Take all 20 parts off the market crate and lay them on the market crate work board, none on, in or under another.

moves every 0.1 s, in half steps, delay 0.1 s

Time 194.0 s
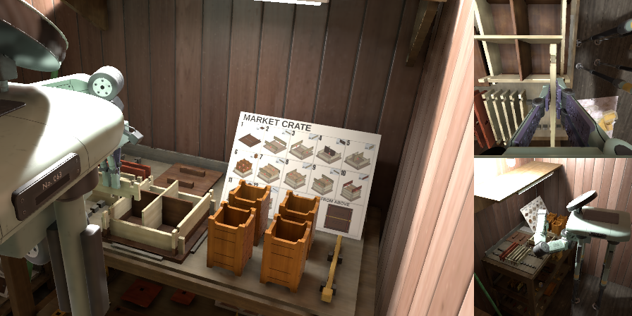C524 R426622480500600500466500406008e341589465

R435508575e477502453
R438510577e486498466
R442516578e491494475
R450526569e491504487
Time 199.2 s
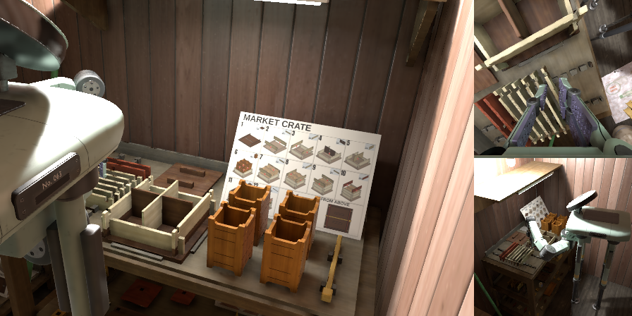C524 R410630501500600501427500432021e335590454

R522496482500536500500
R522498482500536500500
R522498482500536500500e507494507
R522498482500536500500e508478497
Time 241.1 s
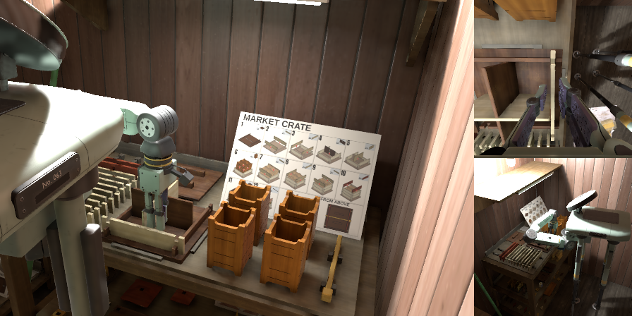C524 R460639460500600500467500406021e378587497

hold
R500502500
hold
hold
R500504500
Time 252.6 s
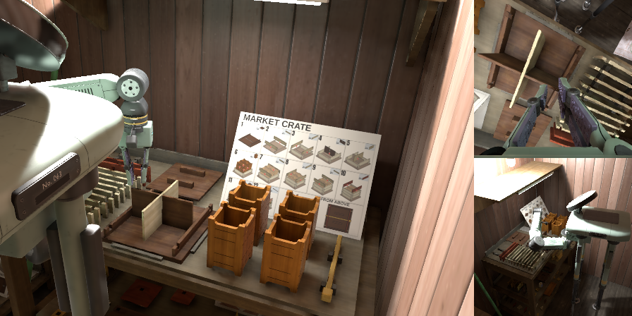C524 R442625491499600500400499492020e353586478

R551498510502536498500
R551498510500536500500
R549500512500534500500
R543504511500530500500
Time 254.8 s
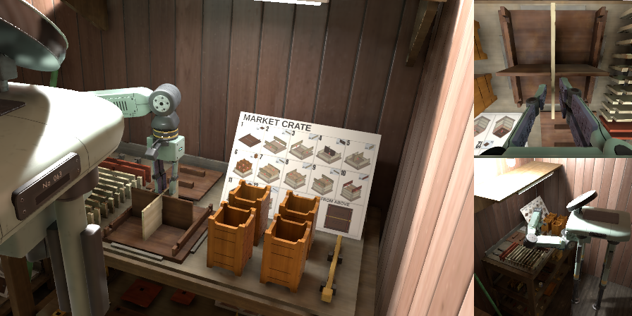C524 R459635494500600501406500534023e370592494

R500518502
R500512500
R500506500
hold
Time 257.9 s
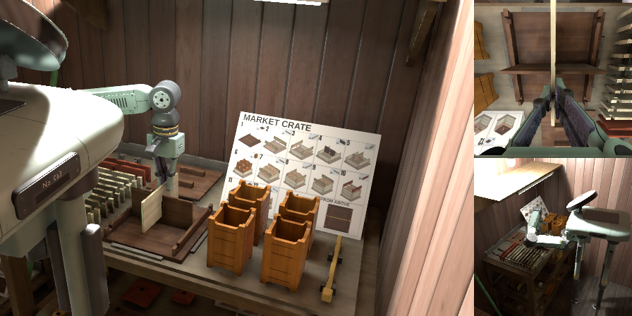C524 R459633494500600500406500534005e370591494

hold
R498496500
R498494498
R500488500
R502486500
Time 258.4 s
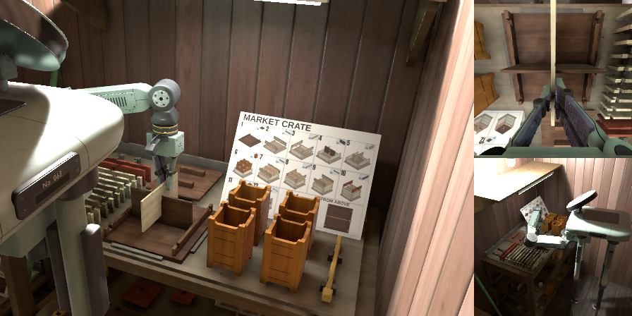C524 R459632494500600500406500534005e370591494

R500482500
R500484500
R500484500
R500484500
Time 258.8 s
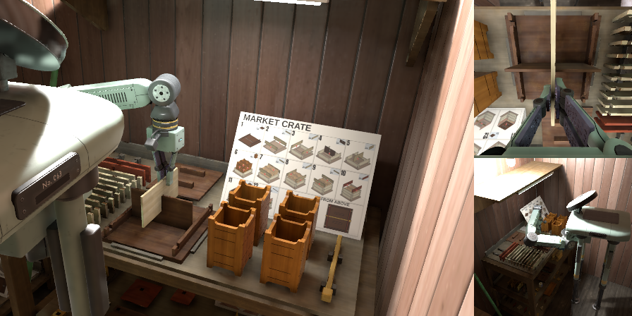C524 R459628494500600500406500534005e371589493

R500482500
R500482500
R500480498
R500476498
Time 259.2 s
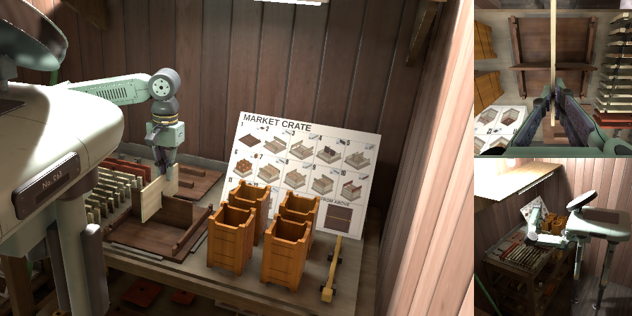C524 R459625494500600500406500534005e371588493

R500474500
R500474500
R500474500
R500474500
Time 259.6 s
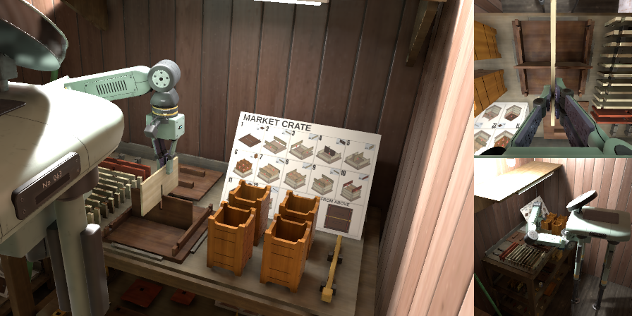C524 R459619494500600500406500534005e372585492

R500474500
R500476500
R500480500
R500484500
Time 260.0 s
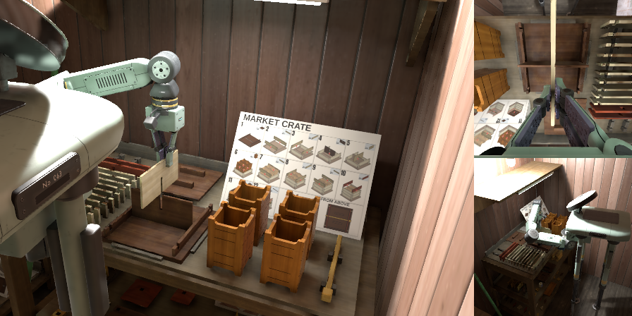C524 R459614494500600500406500534005e373583492

hold
hold
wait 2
R495500505500496500500
R488500513500490500500
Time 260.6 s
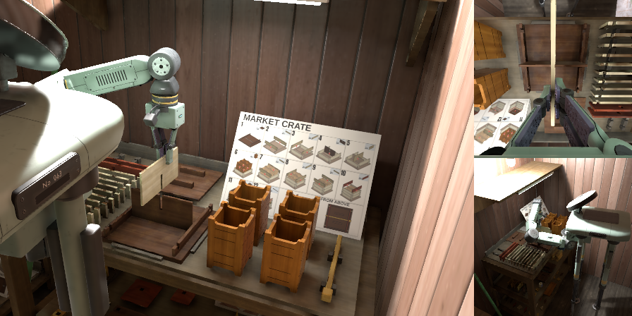C524 R459613494500600500406500534005e374582492

R479500524500484500500e480496485
R470498533500478500500
R461498542500470500500
R456498547500466500500
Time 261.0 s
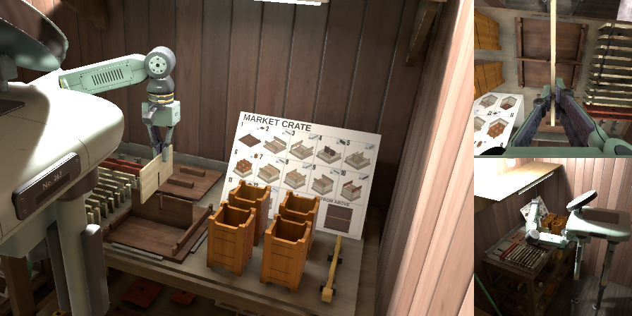C524 R455613499500600500403500523005e370582489

R454500549500464500500
R454498549502464500500
R456498549502464502500
R456498549500464502500
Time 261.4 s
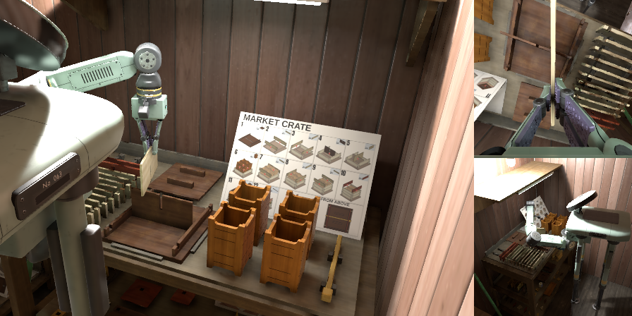C524 R446612509501600500400501498005e363583485

R456500549500464500500
R454500549502464500500
R456500551502466500500
R457502555500466500500e491492487
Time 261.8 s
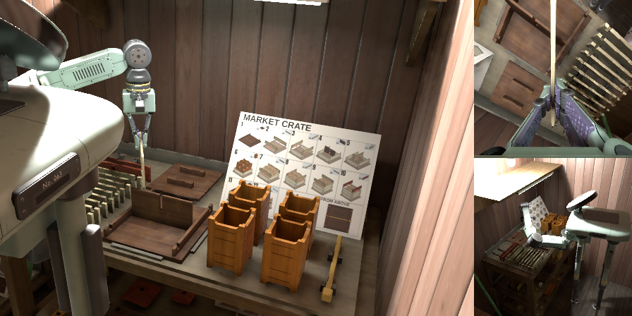C524 R436612519500600500404500472005e359582482

R458506562500464500500
R458508566502464500500
R460510570502464500500
R461512572500464500500
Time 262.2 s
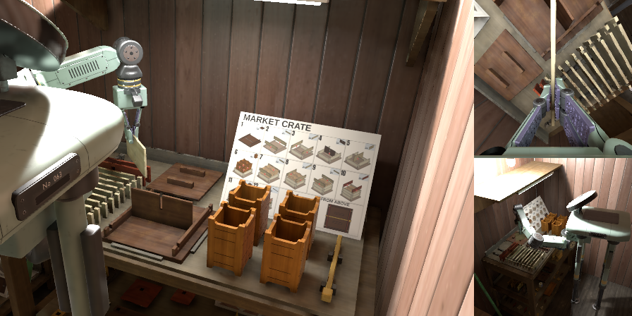C524 R427613532500600500414500448005e358582480

R463512574500464500500
R463512574502464500500
R463514574502464502500
R463514574502466502500
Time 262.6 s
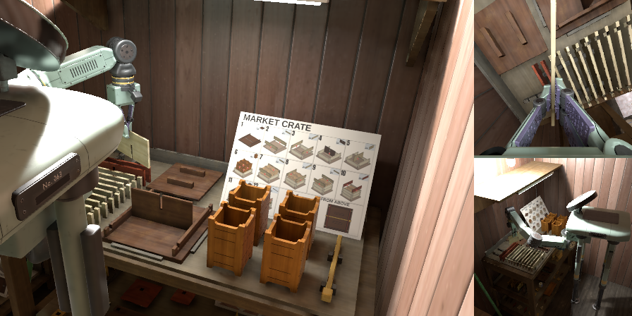C524 R418616547501600500431500428005e361583483

R463514574502466500500
R467514571502468500500
R471516573502470500500
R479518572502476500500
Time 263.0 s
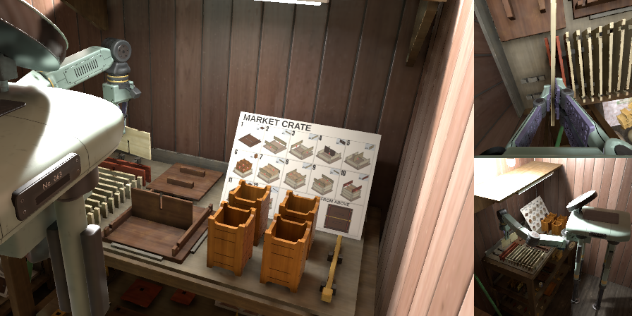C524 R410619563500600499451500413005e366584488

R486520571502482500500
R490522569502486500500
R499526560502492502500
R504530555502496502500
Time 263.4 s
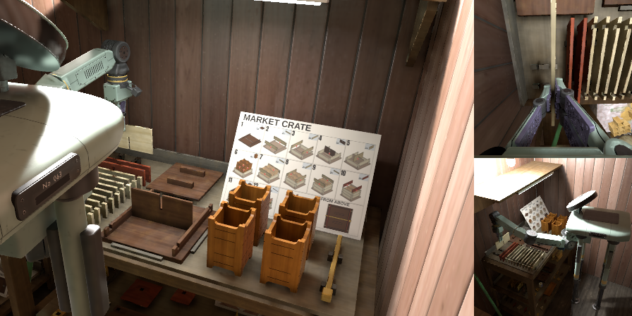C524 R406623578501600499465500407005e377588496

R507532545
R508532535502500500500
R507532523
R506530515
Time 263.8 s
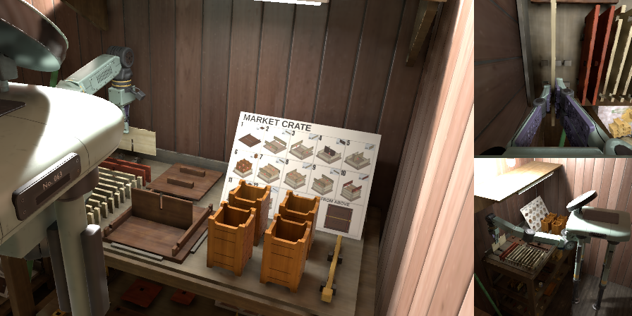C524 R407629587500600500467500406005e387592502

R503526506
R502522502
R500514500
R500508500
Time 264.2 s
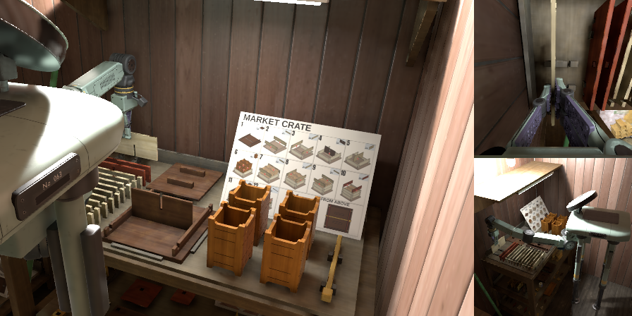C524 R407635589500600500466500406005e387595503

hold
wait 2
R500500500
R500502500
R500504498
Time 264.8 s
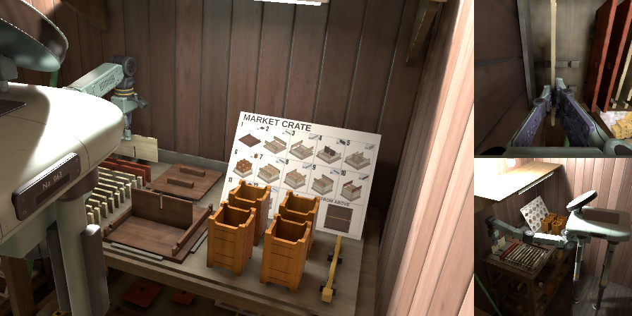C524 R407636589500600500466500406005e387595503

R498506498
hold
R500504500
hold
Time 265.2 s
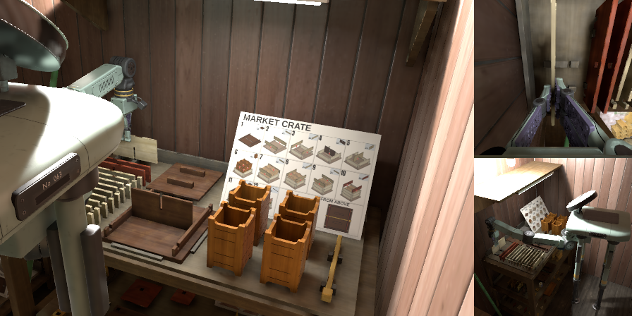C524 R407637589500600500467500406005e386596502

hold
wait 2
R498502500
R498504500
R500506500
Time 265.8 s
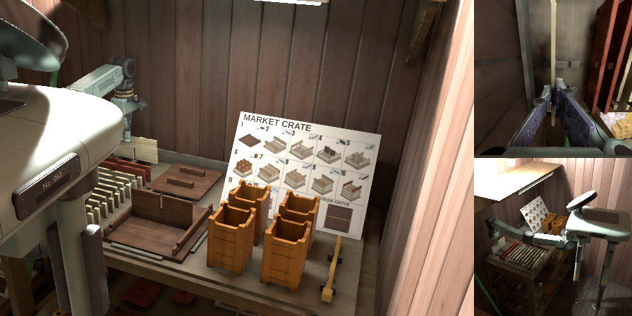C524 R407638589500600500466500406005e386596502

R500506500
R500508500
R500506500
R500504500
